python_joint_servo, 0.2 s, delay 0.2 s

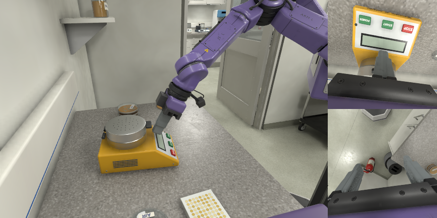R joints 140 8 80 68 87 135 -168, 424 12 431, 0 0 -100, 0 100 0, 94. L joints 121 -7 -54 96 93 -44 -36, 529 567 99, 37 29 -88, -63 78 0, 0. Torso joints 780. Camera 238 1001 422, 47 -77 -44, -86 -52 -1
right.servo_j([2.444, 0.145, 1.399, 1.191, 1.515, 2.357, -2.930])
right.gripper.move(0.094)
left.servo_j([2.113, -0.119, -0.939, 1.679, 1.617, -0.760, -0.629])
left.gripper.move(0.000)
torso.move(0.780)

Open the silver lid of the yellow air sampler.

right.servo_j([2.444, 0.144, 1.398, 1.189, 1.515, 2.358, -2.931])
left.servo_j([2.169, -0.131, -0.988, 1.642, 1.551, -0.798, -0.551])
